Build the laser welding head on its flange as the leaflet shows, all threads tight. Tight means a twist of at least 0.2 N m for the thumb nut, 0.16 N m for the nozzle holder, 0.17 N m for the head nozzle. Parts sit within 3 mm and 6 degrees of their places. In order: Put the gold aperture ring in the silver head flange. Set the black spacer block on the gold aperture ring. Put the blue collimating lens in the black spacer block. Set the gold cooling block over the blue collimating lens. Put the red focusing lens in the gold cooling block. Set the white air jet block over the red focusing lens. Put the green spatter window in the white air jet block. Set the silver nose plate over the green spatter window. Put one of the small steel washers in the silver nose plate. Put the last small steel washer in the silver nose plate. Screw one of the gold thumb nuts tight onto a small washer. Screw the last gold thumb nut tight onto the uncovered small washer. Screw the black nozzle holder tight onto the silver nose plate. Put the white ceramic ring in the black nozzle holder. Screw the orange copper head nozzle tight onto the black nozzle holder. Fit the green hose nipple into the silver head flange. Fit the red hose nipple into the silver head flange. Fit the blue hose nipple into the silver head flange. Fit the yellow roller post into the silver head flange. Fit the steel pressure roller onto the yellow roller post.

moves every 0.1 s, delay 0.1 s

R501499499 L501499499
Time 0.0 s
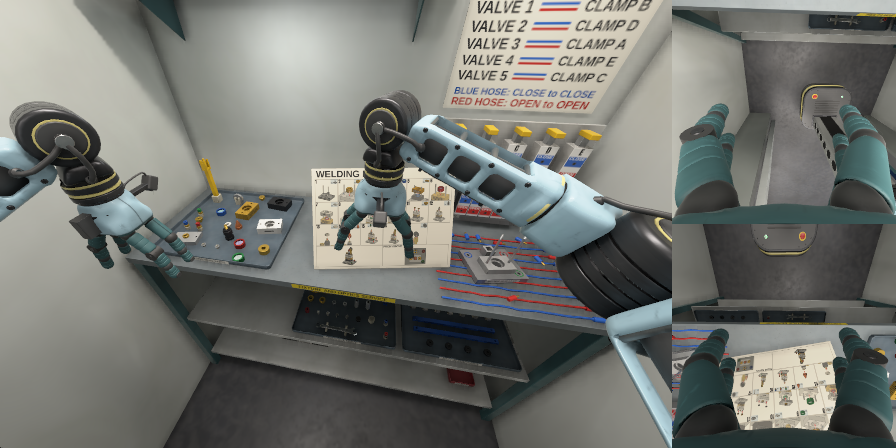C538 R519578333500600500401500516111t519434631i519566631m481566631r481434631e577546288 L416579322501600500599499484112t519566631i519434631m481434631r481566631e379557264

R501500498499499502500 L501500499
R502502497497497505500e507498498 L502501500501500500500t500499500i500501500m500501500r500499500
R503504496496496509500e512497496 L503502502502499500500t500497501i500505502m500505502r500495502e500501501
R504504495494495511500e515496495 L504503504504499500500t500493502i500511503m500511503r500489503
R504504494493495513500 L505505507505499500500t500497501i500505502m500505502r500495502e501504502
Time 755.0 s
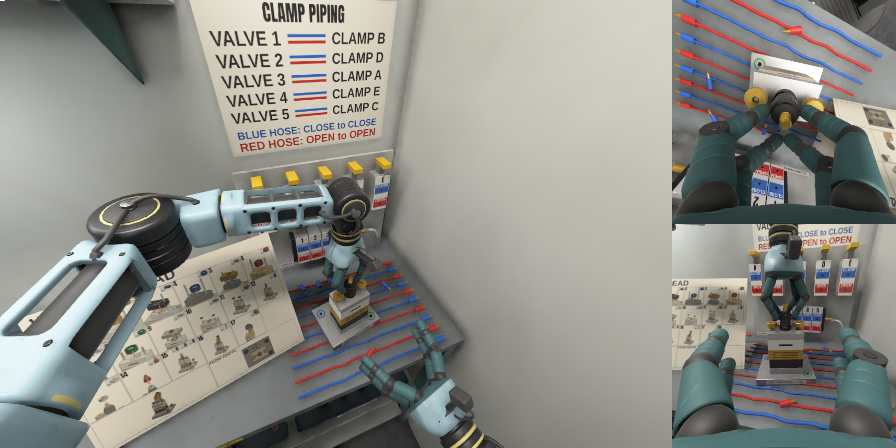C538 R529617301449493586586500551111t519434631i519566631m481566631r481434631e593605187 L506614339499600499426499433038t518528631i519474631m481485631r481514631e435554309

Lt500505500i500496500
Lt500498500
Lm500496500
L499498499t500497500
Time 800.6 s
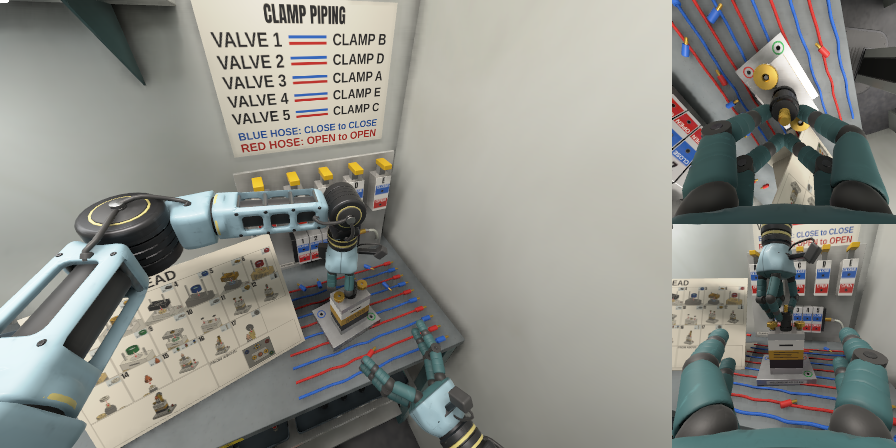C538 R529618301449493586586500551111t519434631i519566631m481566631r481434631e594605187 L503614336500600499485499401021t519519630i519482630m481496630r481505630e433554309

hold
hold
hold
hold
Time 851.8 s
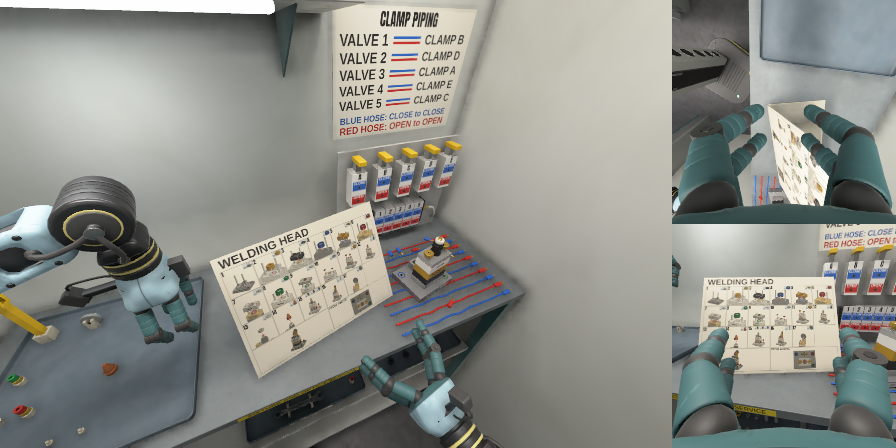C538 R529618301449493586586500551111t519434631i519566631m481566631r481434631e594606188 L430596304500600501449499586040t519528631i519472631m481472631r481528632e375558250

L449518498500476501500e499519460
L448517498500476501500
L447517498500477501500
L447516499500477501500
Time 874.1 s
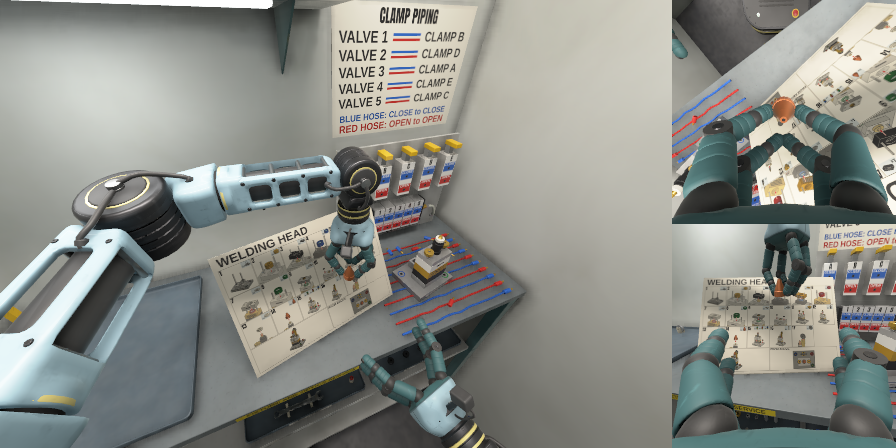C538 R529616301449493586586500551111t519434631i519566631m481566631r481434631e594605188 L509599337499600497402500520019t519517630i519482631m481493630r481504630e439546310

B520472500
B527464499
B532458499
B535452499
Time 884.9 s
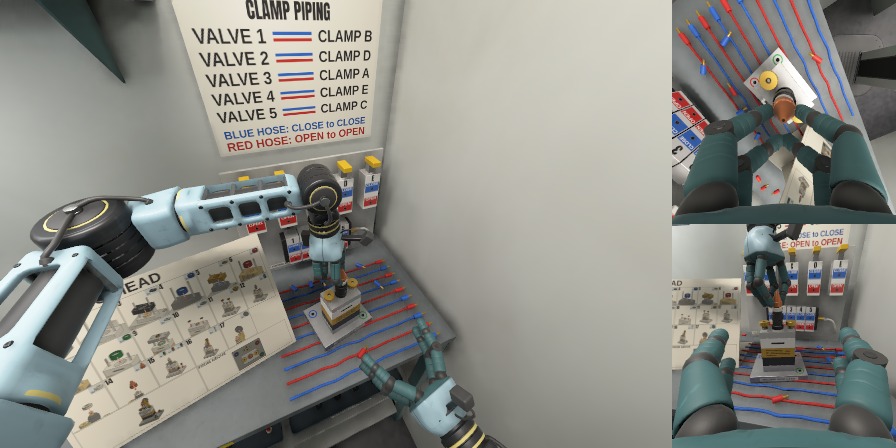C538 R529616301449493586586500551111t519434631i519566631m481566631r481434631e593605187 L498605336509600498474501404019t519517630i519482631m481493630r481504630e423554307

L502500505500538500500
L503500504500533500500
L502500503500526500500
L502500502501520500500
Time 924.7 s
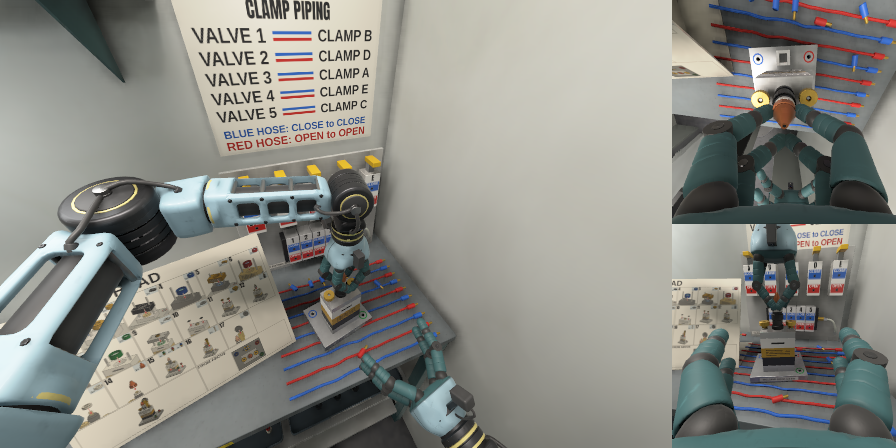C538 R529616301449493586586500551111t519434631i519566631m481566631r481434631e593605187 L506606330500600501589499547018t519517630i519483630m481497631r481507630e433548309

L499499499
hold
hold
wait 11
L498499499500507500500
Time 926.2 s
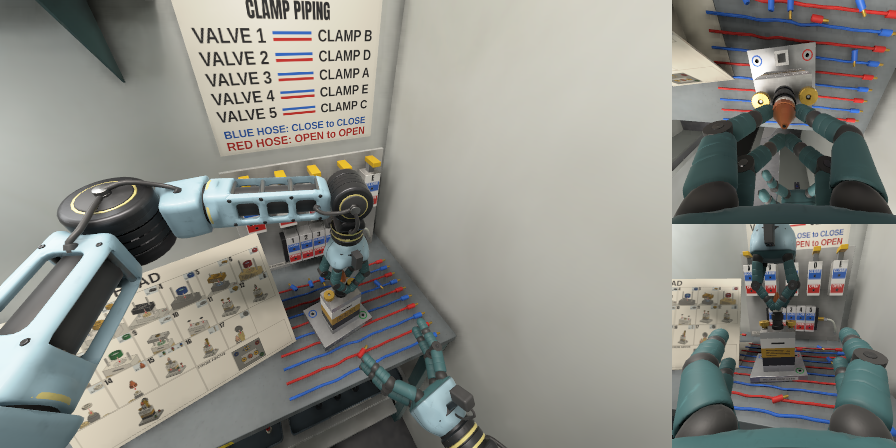C538 R529616301449493586586500551111t519434631i519566631m481566631r481434631e593605187 L506606330500600501590499544018t519517630i519483630m481497631r481507630e433548309

L498499498500512500500
L497499498500517500500
L497499498500518500500
L497499499500514500500
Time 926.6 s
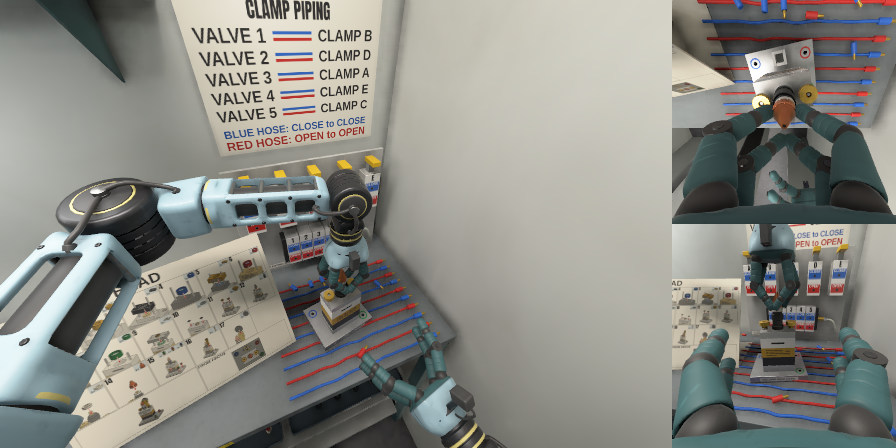C538 R529616301449493586586500551111t519434631i519566631m481566631r481434631e593605187 L505606330500600501595499531018t520517630i519483630m481497631r481507630e432548308

hold
L499500499
hold
hold
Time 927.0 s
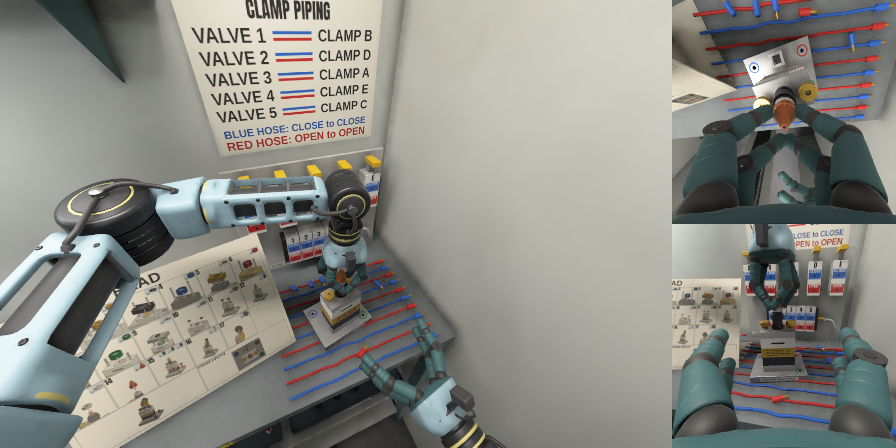C538 R529616301449493586586500551111t519434631i519566631m481566631r481434631e594605187 L505606330500600501597499524018t519517630i519483630m481497631r481507630e432548308

hold
L499499497500506500500
L498499497500512500500
L497499497500517500500
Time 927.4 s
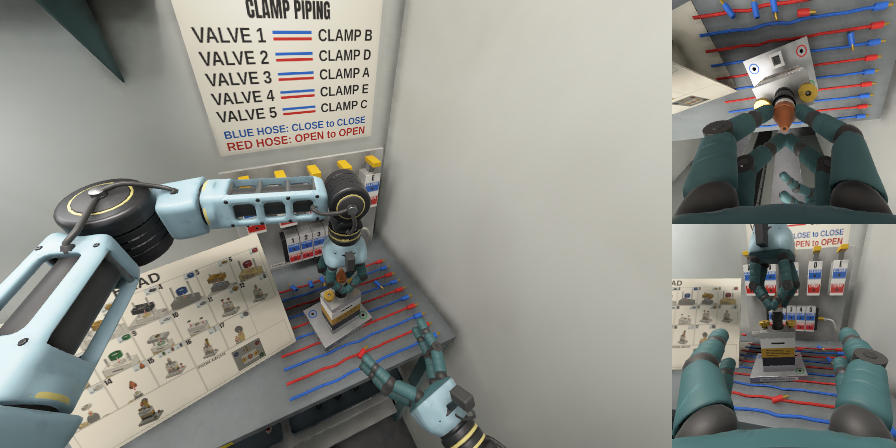C538 R529616301449493586586500551111t519434631i519566631m481566631r481434631e593605187 L505606330500600501598499520018t519517630i519483630m481497631r481507630e431548308

L497499496500518500500
L498499496500514500500
hold
hold
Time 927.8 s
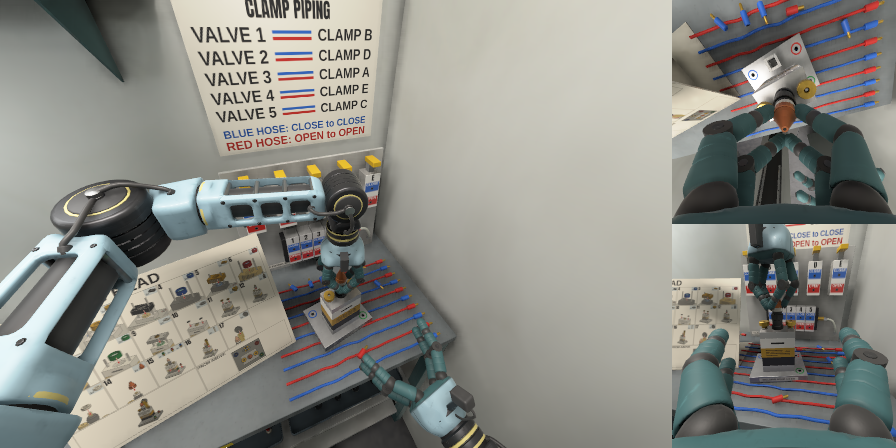C538 R529616300449493586586500551111t519434631i519566631m481566631r481434631e593605186 L504606330501600501600499504017t520517630i519484630m481497631r481507630e430548308

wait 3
L500499498500500500500i501526487
Li501526487
Li501526487
Li502526487
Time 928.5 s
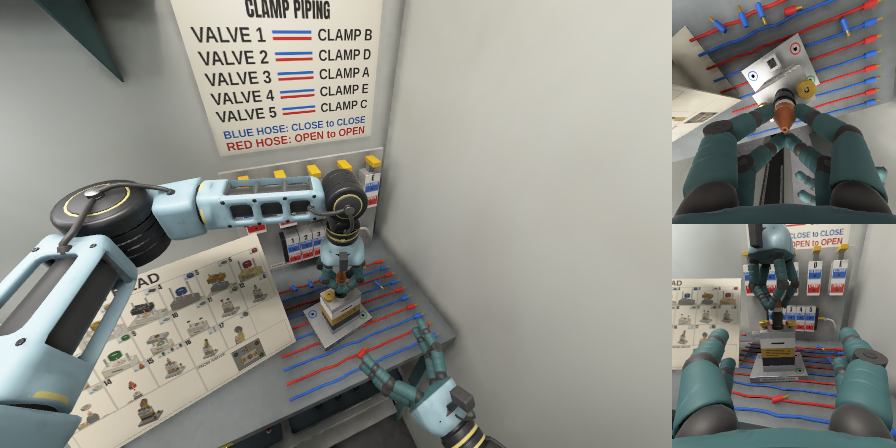C538 R529616300449493586586500551111t519434631i519566631m481566631r481434631e593605187 L504606330501600501600499504017t520517630i519484630m481497631r481507630e430549308

L500499498500500500500i502526487
Li502526487
L500499498i502526487
Li502526487
L500499499500500500500i502526487
Li502525487
Li502525487
Li502525487
Lt499487495i502521490m500522487r500479488
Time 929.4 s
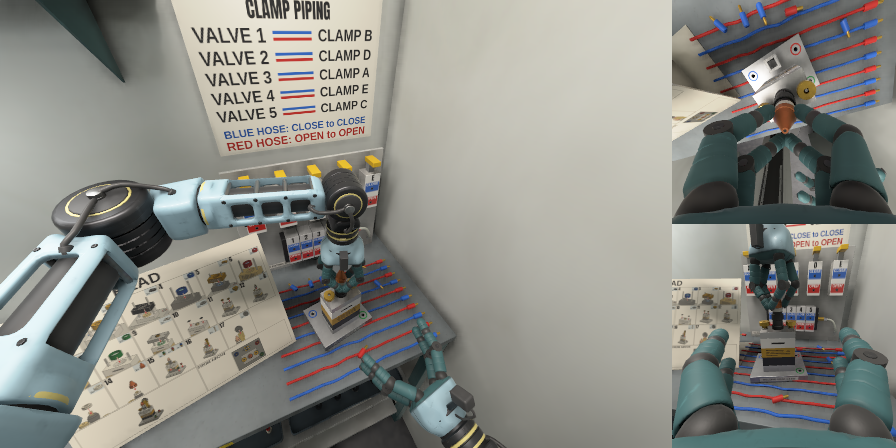C538 R529616301449493586586500551111t519434631i519566631m481566631r481434631e593605187 L504606331501600501600499505018t520517630i519483630m481496631r481507631e431549308

Lt500495498i501508497m500509496r500492496
Lt500501500i500499500m500499500r500501500
Lt500503500i500497500m500497500r500503500
Lt500505500i500496500m500495500r500504500
Lt499510500i500490500m500481500r500515500
L499500499i500490501
Lt499502501i500495501r500512500
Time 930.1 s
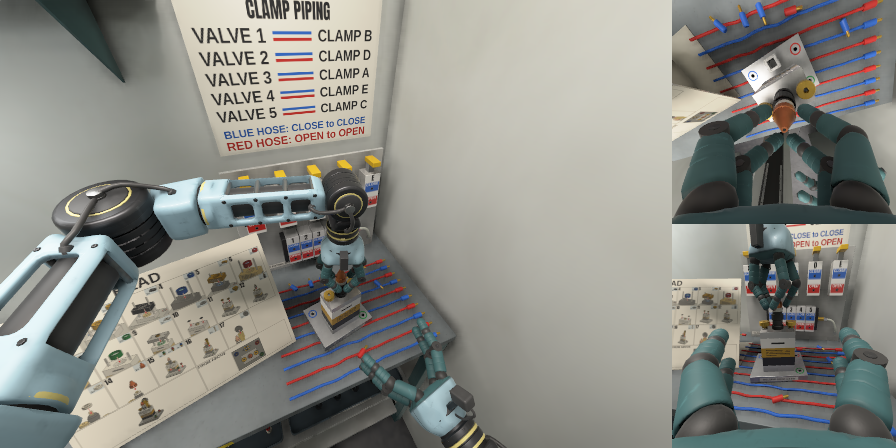C538 R529616301449493586586500551111t519434631i519566631m481566631r481434631e593605187 L504606331501600501600499505036t519527630i519475630m481482631r481519631e431549308

L499500498i500501501
L500500497500494500500m500497500
L502500495500487500500i500502500
L503500495500480500500
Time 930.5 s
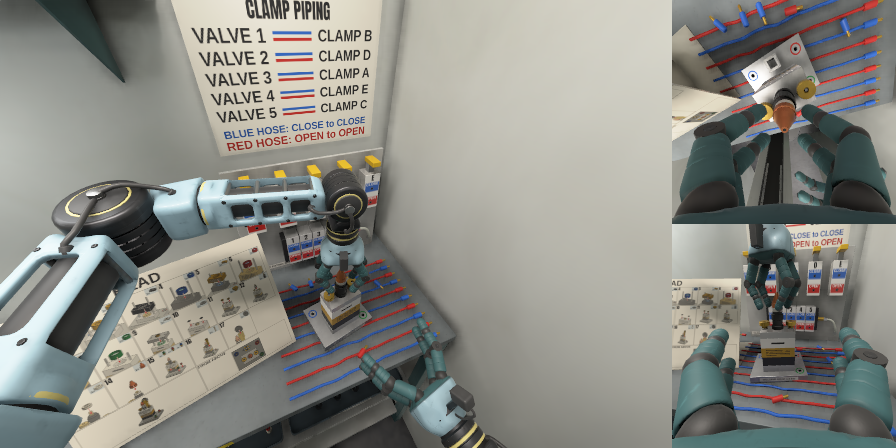C538 R529616301449493586586500551111t519434631i519566631m481566631r481434631e593605187 L504606331501600501600499507034t518525631i519475631m481476631r481524631e431549308

L504500497500478500500
L503499498500482500500
L501499499
hold
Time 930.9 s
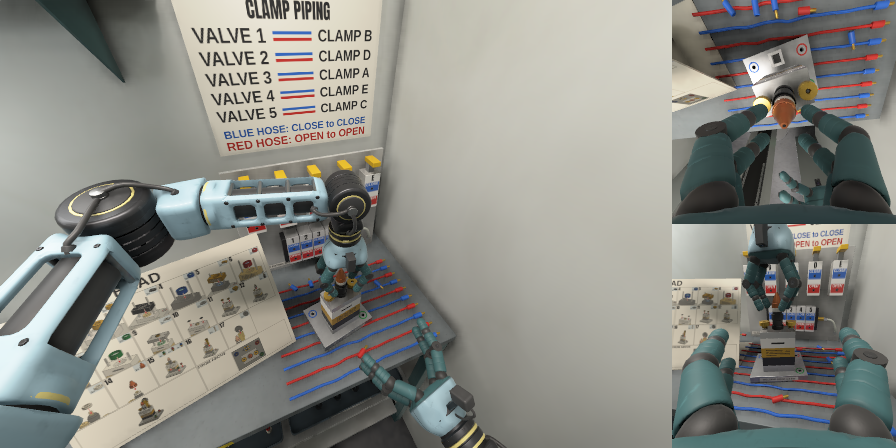C538 R529616301449493586586500551111t519434631i519566631m481566631r481434631e593605187 L505606330500600501596499528034t518525631i519475631m481475631r481525631e432548309

hold
hold
hold
L500500499t500494500i500505500m500505500r500495500
hold
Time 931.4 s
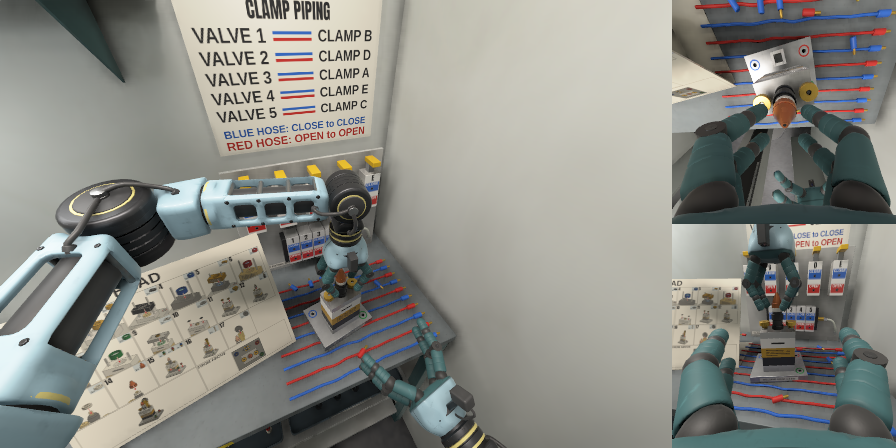C538 R529616301449493586586500551111t519434631i519566631m481566631r481434631e593605187 L505606330500600501595499530032t518524631i519476631m481476631r481524631e432548309

Lt500494500i500505500m500505500
L500500499t500494500i500505500m500505500r500495500
Lt500499500i500505500m500505500r500495500
Li500501500m500505500
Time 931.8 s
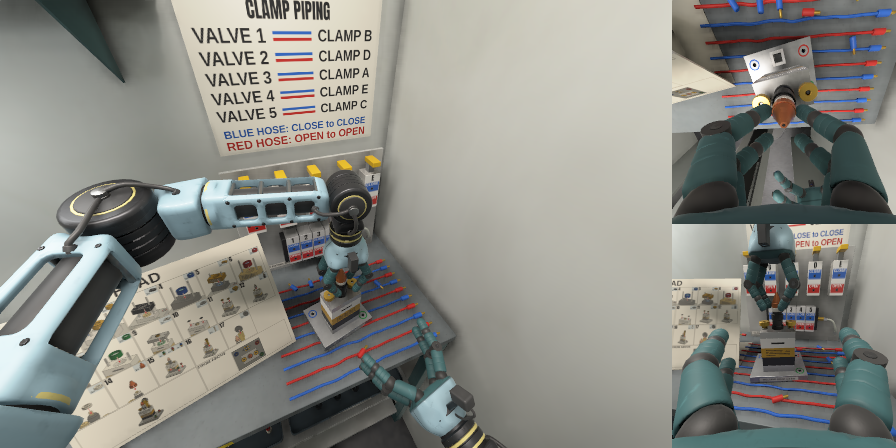C538 R529616301449493586586500551111t519434631i519566631m481566631r481434631e593605187 L505606330500600501595499530022t518518632i519480631m481482631r481518631e432549309

Li500500499m500505500r500495500
Lm500505500r500495500
Lm500505500
Lm500505500r500495500
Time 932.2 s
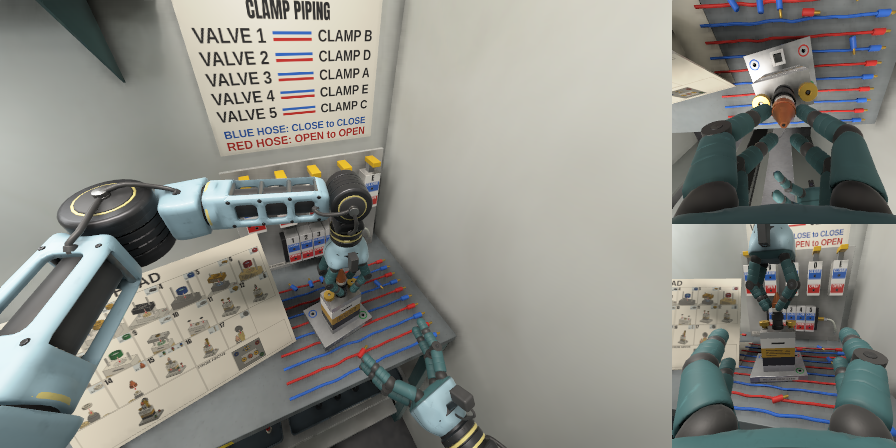C538 R529616301449493586586500551111t519434631i519566631m481566631r481434631e593605187 L505606330500600501595499530023t518519632i519480631m481487631r481513631e432549309

Li500499500m500505500r500495500
Lm500505499r500495500
Lm500505499r500495500
Lt500498499m500502500r500497500
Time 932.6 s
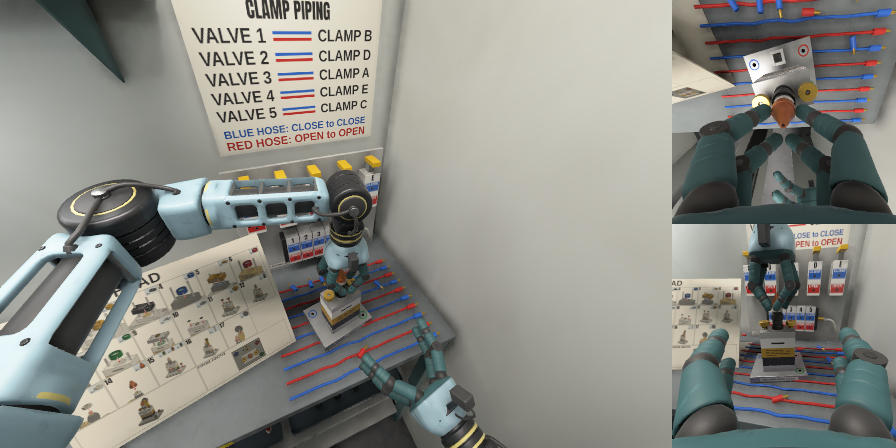C538 R529616301449493586586500551111t519434631i519566631m481566631r481434631e593605187 L505606330500600501595499530024t518519632i519479631m481493631r481508631e432549309

Lt500490496i500513496m500512494r500488494
Lt500481492i500527489m500525485r500476485
Lt500475487i500536480m500533475r500467475
Lt500476488r500469476
hold
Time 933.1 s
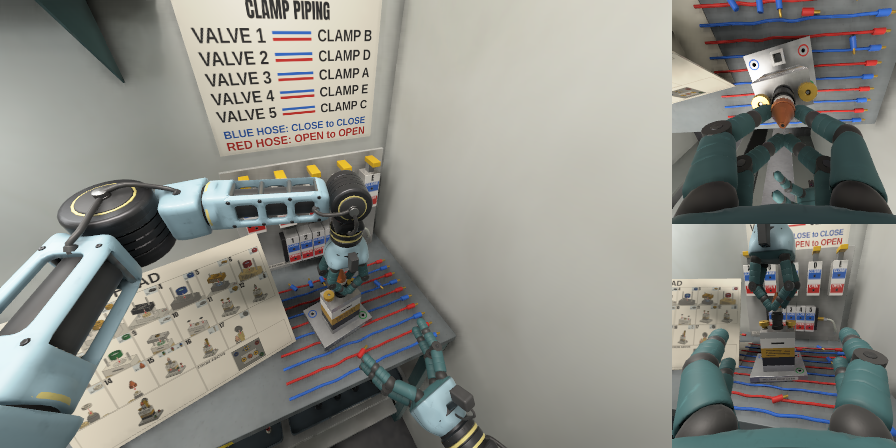C538 R529616301449493586586500551111t519434631i519566631m481566631r481434631e593605187 L505606330500600501595500530019t518517630i519482630m481495630r481506630e432549309

Lt500478490i500532483m500530479r500471479
Lt500484494i500524489m500522486r500479487
Lt500490497i500515494m500515492r500486493
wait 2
L498499498500505500500r500485492
L497499498500509500500
L496499498500513500500
L497499499500514500500
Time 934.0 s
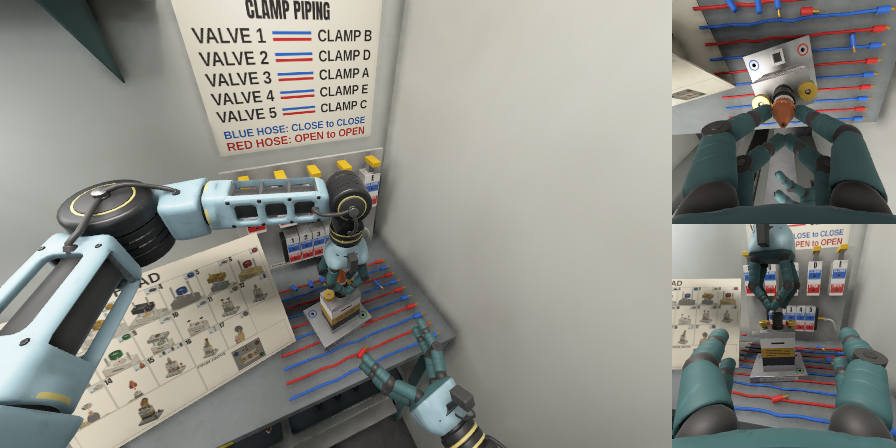C538 R529616301449493586586500551111t519434631i519566631m481566631r481434631e593605187 L505606330500600501597500525019t518517631i519482630m481495630r481506630e431549309

L497499499500511500500t500487495i500517493m500517491r500483491
Lt500485494i500521491m500520488r500480488
Lt500483493i500525489m500523486r500477486
Lt500480491i500528486m500526482r500474482
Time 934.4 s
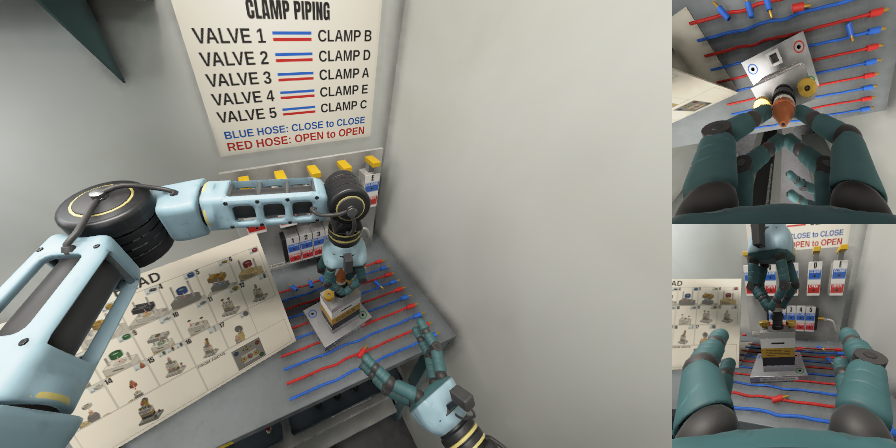C538 R529616301449493586586500551111t519434631i519566631m481566631r481434631e593605187 L505606329500600501599500514018t519517630i519482630m481495630r481506630e431549309

L499499500501501500500t500478490i500531484m500529480r500471480
Lt500476488i500534480m500532476r500469476
Lr500469477
hold
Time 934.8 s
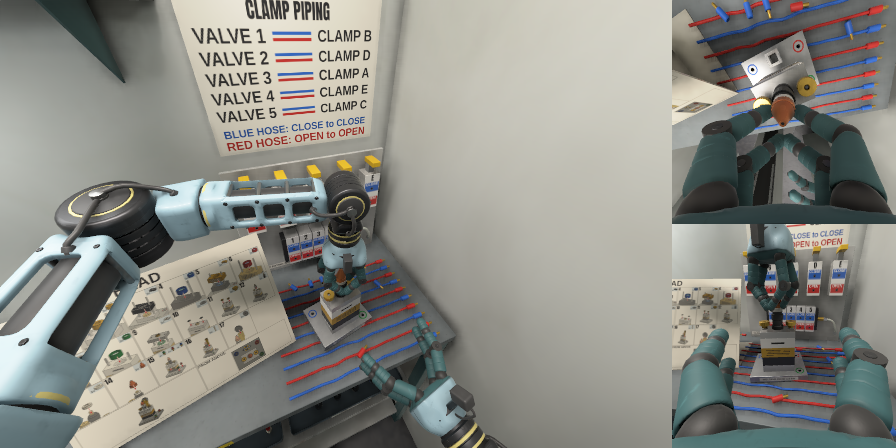C538 R529616301449493586586500551111t519434631i519566631m481566631r481434631e593605188 L505606329500600501599500514017t519516630i519482630m481496630r481505630e431549309

hold
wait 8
L497499500500505500500
L497499500500509500500
L497499500
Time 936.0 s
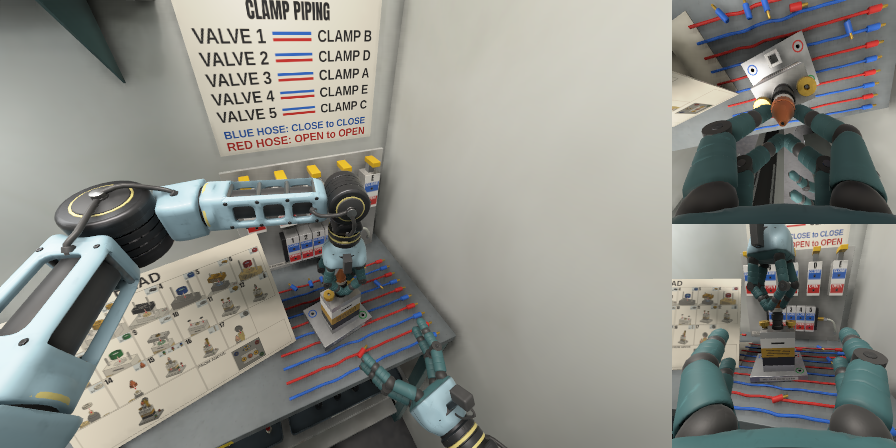C538 R529616301449493586586500551111t519434631i519566631m481566631r481434631e593605188 L504606329500600501600500508017t519516630i519482630m481496630r481505630e431549309

L497499500
hold
hold
L498499500500501500500
hold
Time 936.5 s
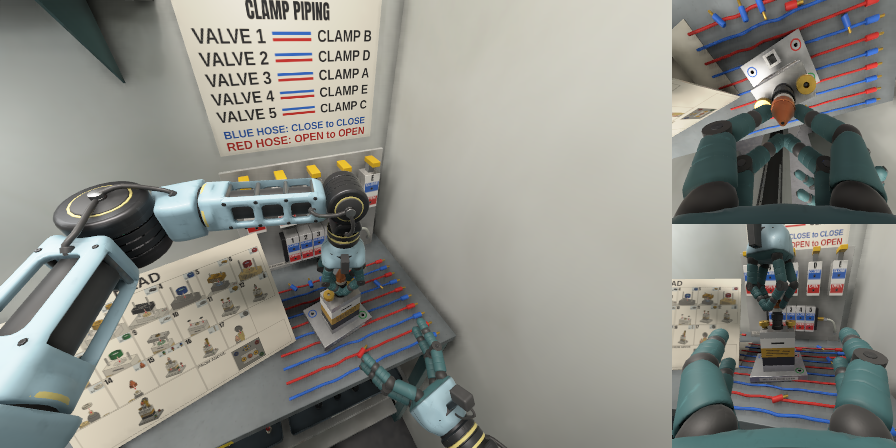C538 R529616301449493586586500551111t519434631i519566631m481566631r481434631e593605188 L504606329500600501600500506017t519516630i519482630m481496630r481505630e430549309

hold
hold
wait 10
L497499501501505500500t499478489i501534480
L497499501501509500500i501534480
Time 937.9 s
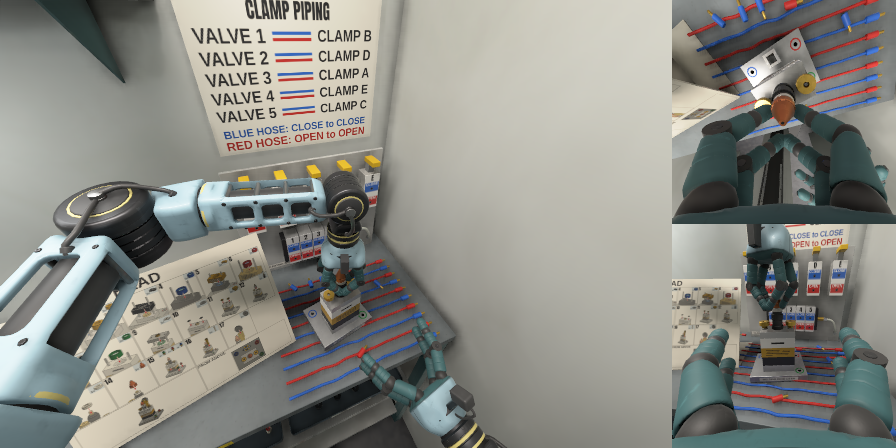C538 R529616301449493586586500551111t519434631i519566631m481566631r481434631e593605187 L504606329500600500600500505017t519516630i519482630m481496630r481505630e430549309

L497499501501509500500i501534480
L497499500i501534480
L498499500500503500500i501534480
Li501534480
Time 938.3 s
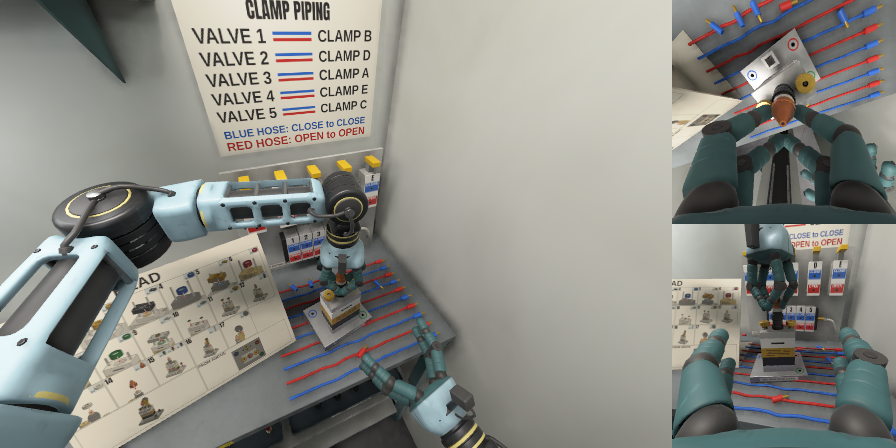C538 R529616301449493586586500551111t519434631i519566631m481566631r481434631e593605187 L504606329500600501600500497017t519516630i519482630m481496630r481505630e430549309

Li501534480
Li501534480
Li502534480
Li502534480
Li502534480
Li502534480
Li502534480
Li502534479
Li502534479
Li502534479
Li502534480
Li502534480
Lt500476488i502536478m500533474r500467475
L498499500500502500500t500475488i502537477m500534473r500466474
L497499500500505500500t500475487i502538476r500466473
L497499500500508500500i502538476m500534472
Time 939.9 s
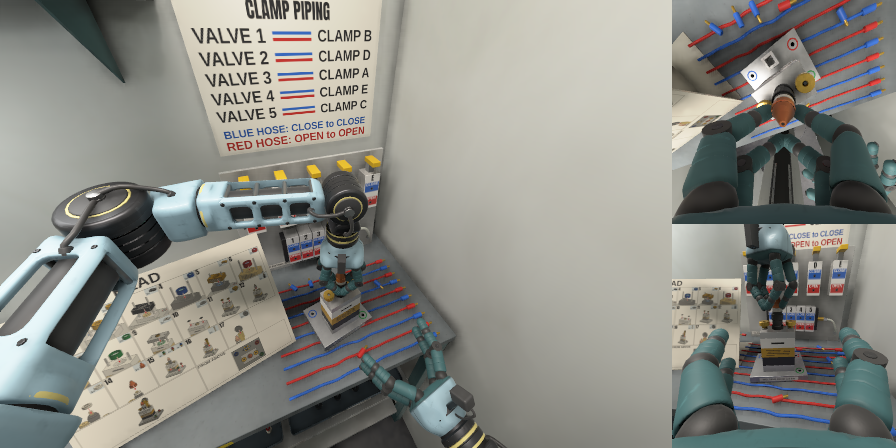C538 R529616301449493586586500551111t519434631i519566631m481566631r481434631e593605187 L503606329500600501600500495017t519516630i519482630m481496630r481505630e430549309

L497499500500509500500i502538476
L496499500500510500500i502538476
L496499500500510500500t499475487i502538476
L497499500500510500500i502538476
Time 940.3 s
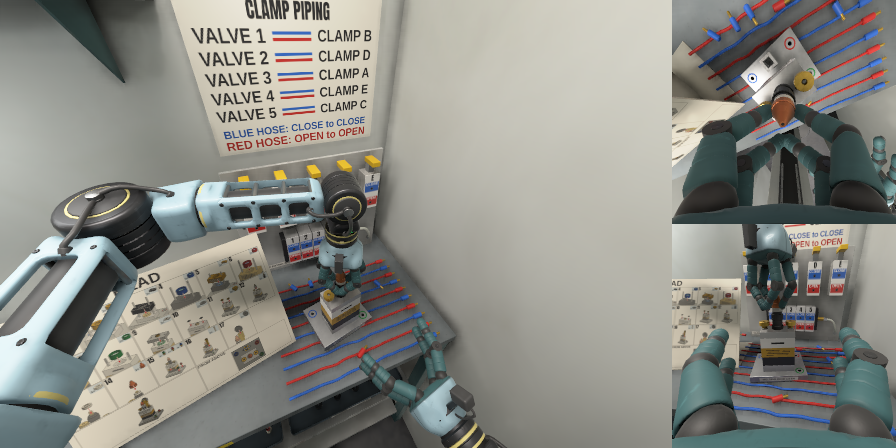C538 R529616301449493586586500551111t519434631i519566631m481566631r481434631e593605187 L503606329500600500599500486017t519516630i519482630m481496630r481505630e429549308

L497499500500510500500i502537476
L497499500500510500500i502537476
L496499500500510500500i502538476
L497499500500508500500i502538476
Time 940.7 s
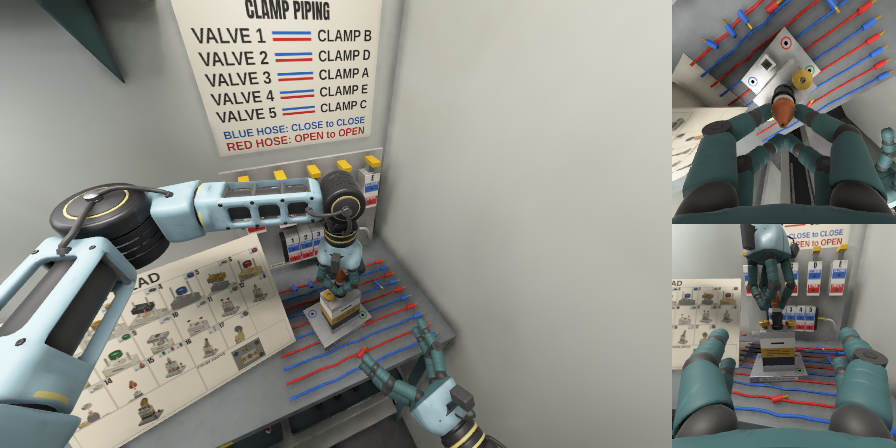C538 R529616301449493586586500551111t519434631i519566631m481566631r481434631e593605187 L502606330500600500597500474017t519516630i519482630m481496630r481505630e429550308

L497499499501506500500i502537476
L497499499501505500500i502537476
L498499499500504500500i502537476
L498499499500504500500i502537476
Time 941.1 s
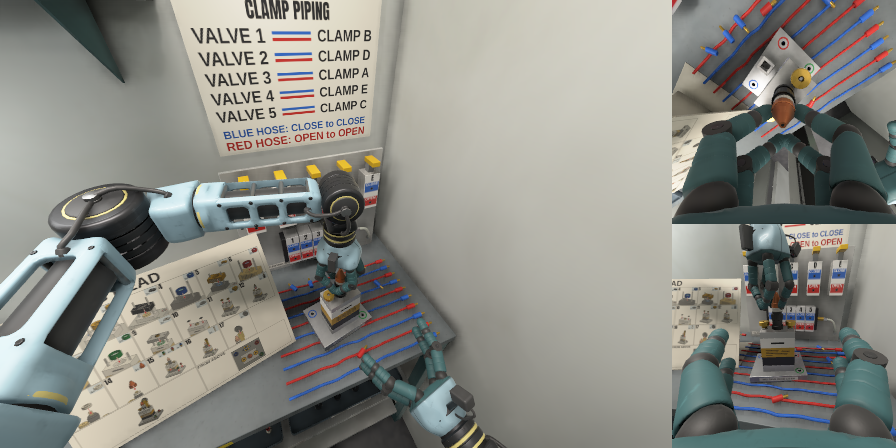C538 R529616301449493586586500551111t519434631i519566631m481566631r481434631e593605187 L502606330500600501595500469017t519516630i519482630m481496630r481505630e429550308

L498499499500504500500i502537476
L499499499500500500500i502538476
Li502538476
Li502538476
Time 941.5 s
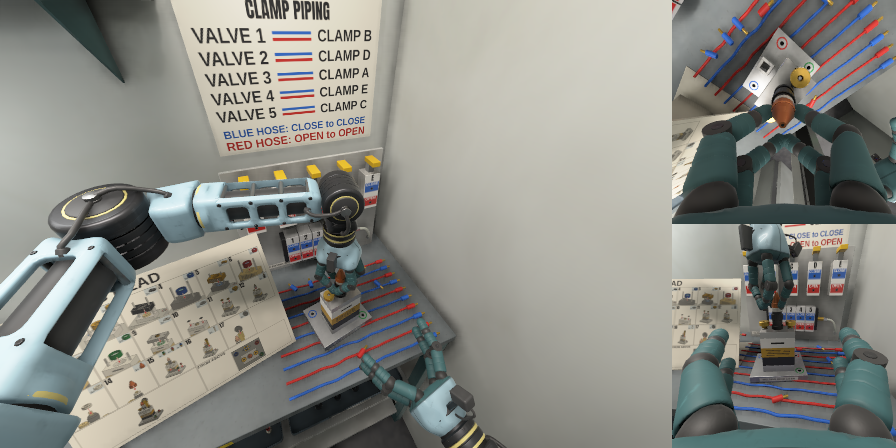C538 R529616301449493586586500551111t519434631i519566631m481566631r481434631e593605187 L502606330500600500595500467017t519516630i519482630m481496630r481505630e429550308

Li502538476
Li502538476
Li503538476
Li503538475
Li503538475
Li503538475
Li503538475
Li503538475
Li503538475
Li503538475
Li503538475
Li503538475
Li503538475
Li503538475
Li503538475
Li503538475
Li503538475
Li503538475
Lt499487495i502521491m500519489r500481489
Lt501500500i500499500m500500501r500500501
Lt500502500i500498500m500498500r500502500
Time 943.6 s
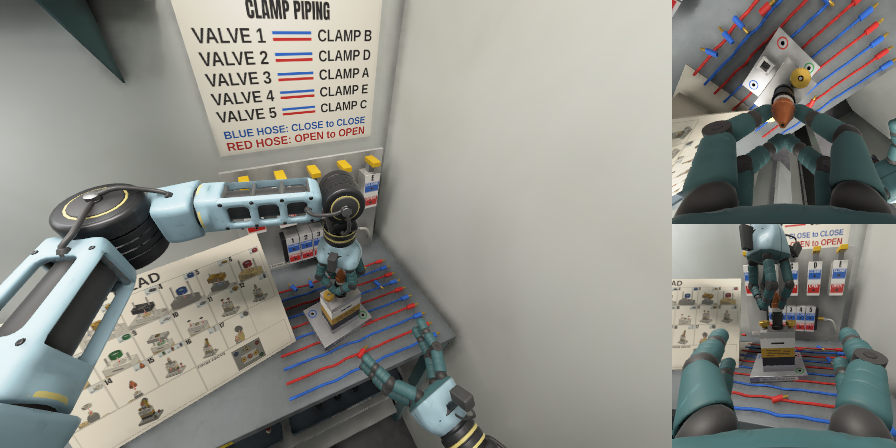C538 R529616301449493586586500551111t519434631i519566631m481566631r481434631e593605187 L502606330500600500595500469019t519517630i519482630m481495630r481506630e429550308

Lt500504500i500496500m500496500r500504500
L499497499t499510500i500490500m500485500r500515500
L499494499t499511500i500490500m500483500r500516500
L499489499t499506500i500495500m500485500r500514500
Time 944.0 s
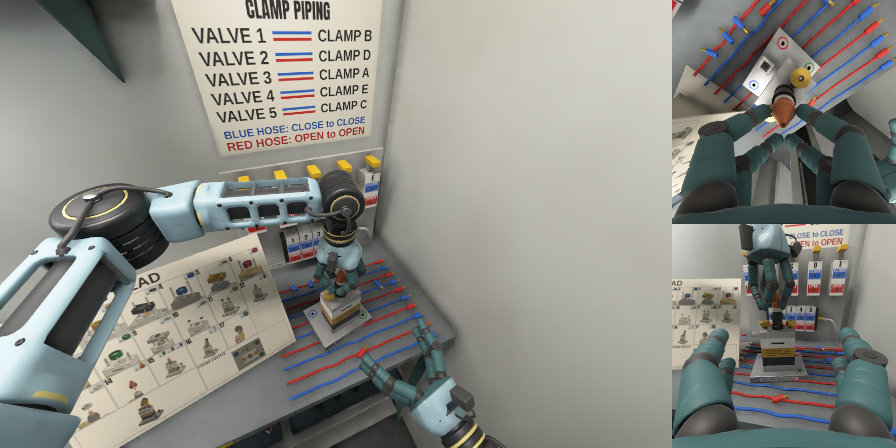C538 R529616301449493586586500551111t519434631i519566631m481566631r481434631e593605187 L502605330500600500595500468032t519524631i519475631m481487631r481514631e429549308

L500483498t500499500i500501500r500508500
L499476498m500496500
L499471497
L494471494500502500500i500502500m500502500r500498500
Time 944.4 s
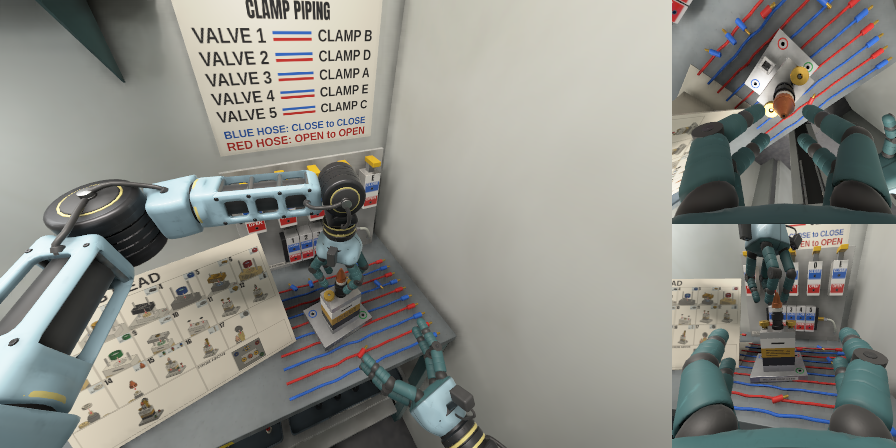C538 R529616301449493586586500551111t519434631i519566631m481566631r481434631e593605187 L502599329500600501595500468035t519525631i519474631m481475631r481525631e429547308

L487476487500504500500t500496499i500507498m500508498r500492498
L480484481500507500500t500499500i500502500m500502500r500498500
L474489476500508500500t500501501i500500501m500498501r500502501
L472493474500510500500t500502501r500504501
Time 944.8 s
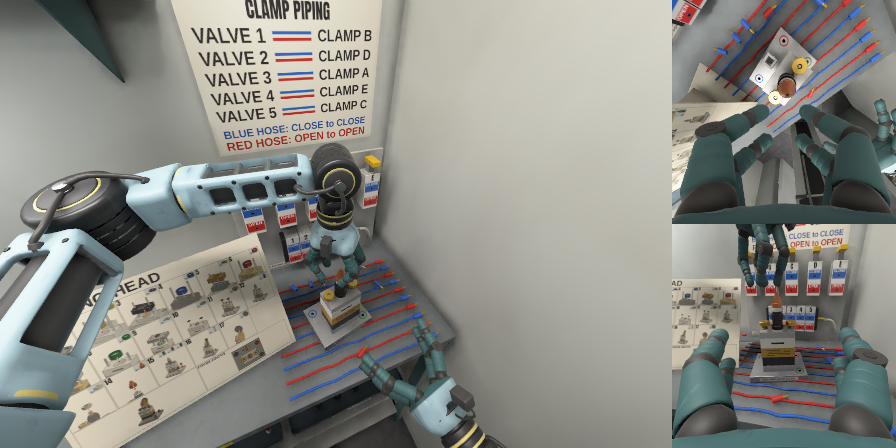C538 R529616301449493586586500551111t519434631i519566631m481566631r481434631e593605187 L498593326500600501593500464030t519523630i519477630m481479630r481521630e423545306

L471494473499510500500
L473495474499509501500
L476496477499508501500m500499500
L480497481499507501500
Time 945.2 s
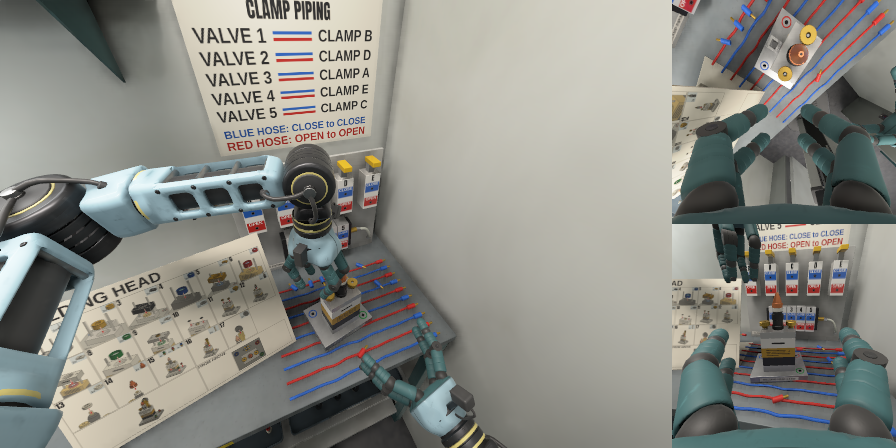C538 R529616301449493586586500551111t519434631i519566631m481566631r481434631e594605187 L490591318501600501589500455033t519525631i519475631m481476631r481524631e415545303

L485497485
L490498490499504500500
hold
L498499497500501500500
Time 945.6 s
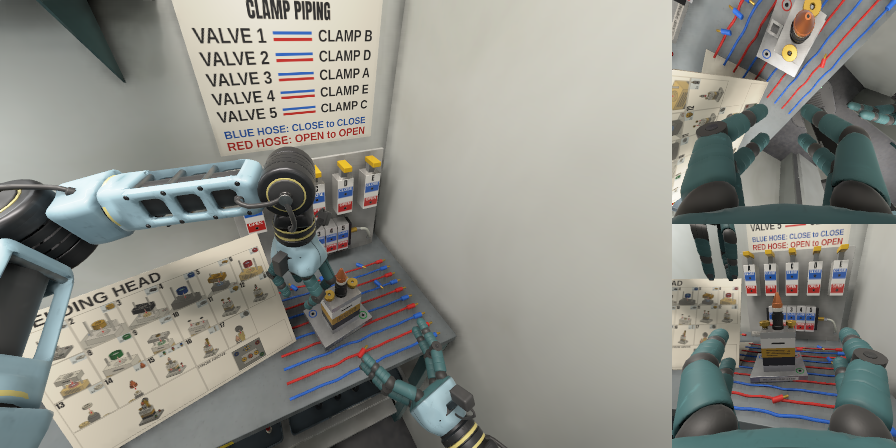C538 R529616301449493586586500551111t519434631i519566631m481566631r481434631e594605187 L485590314500600500586500450033t519525631i519475631m481475631r481524631e411545301

hold
hold
hold
B499502500
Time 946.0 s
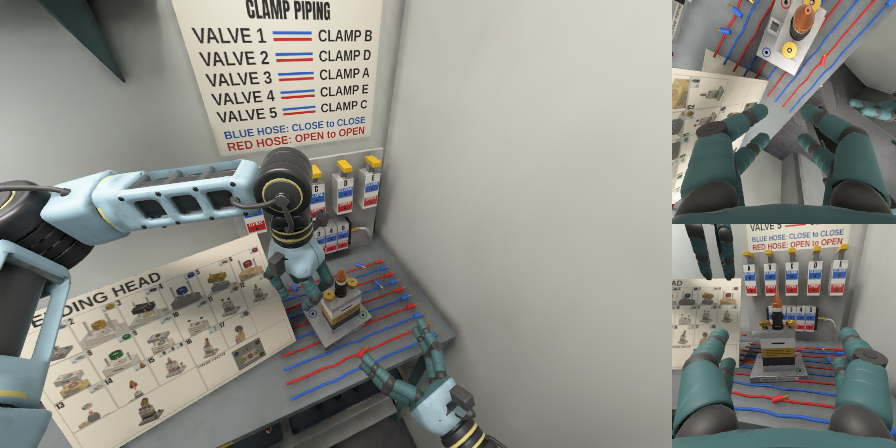C538 R529616301449493586586500551111t519434631i519566631m481566631r481434631e594605187 L485590313500600500586500449033t519525631i519475631m481475631r481524631e411545301

B495508500
B489518500
B484527500
B479536501
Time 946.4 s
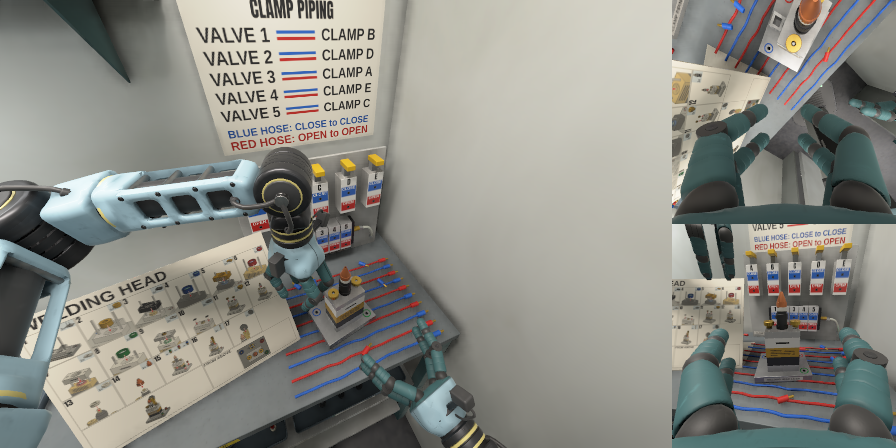C538 R528616300449493586586500551111t519434631i519566631m481566631r481434631e592605187 L484590313500600500586500449033t519525631i519475631m481475631r481524631e409545300

B474543501
L498500499 B470549501
B468554500
B466557501
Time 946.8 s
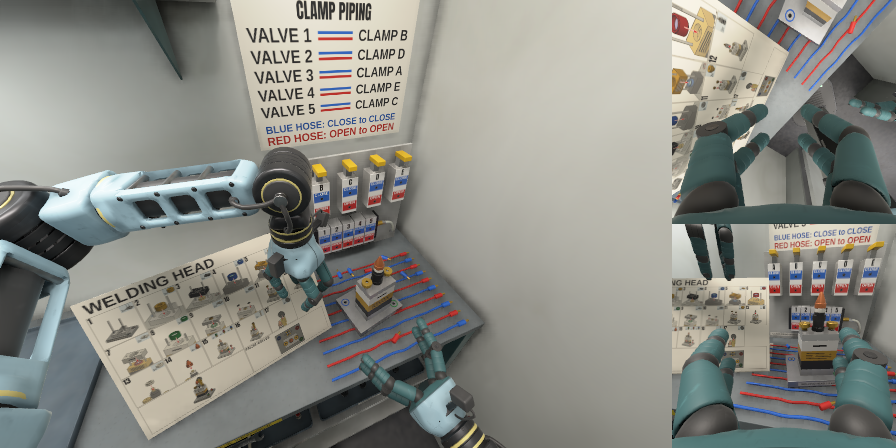C538 R529616301449493586586500551111t519434631i519566631m481566631r481434631e593605187 L485590313500600500586500449033t519525631i519475631m481475631r481524631e410545301

B465559501
L498500499 B464559501
B465557500
B468553501
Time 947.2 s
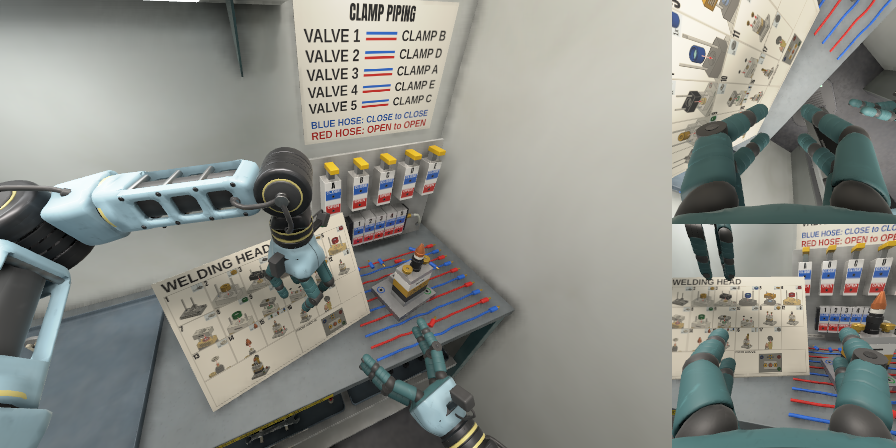C538 R529616301449493586586500551111t519434631i519566631m481566631r481434631e594605187 L485590313500600500586500449033t519525631i519475631m481475631r481524631e411545301

B471549501
B474543501
B479535500
B484527500
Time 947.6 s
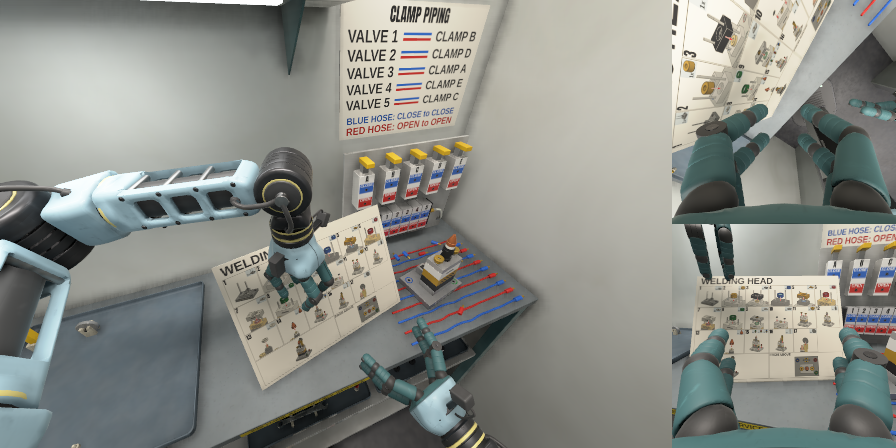C538 R530616301449493586586500551111t519434631i519566631m481566631r481434631e595605188 L485590314501600501586500449033t519525631i519475631m481475631r481524631e412545301

B489518500
B495509500
hold
hold
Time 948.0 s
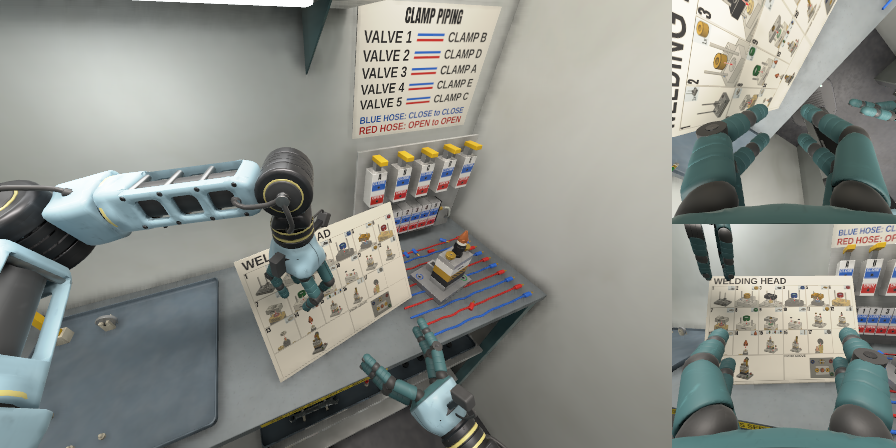C538 R530616301449493586586500551111t519434631i519566631m481566631r481434631e594605188 L486590314500600501586500449033t519525631i519475631m481475631r481524631e412545301

hold
hold
hold
L494499496t500499500
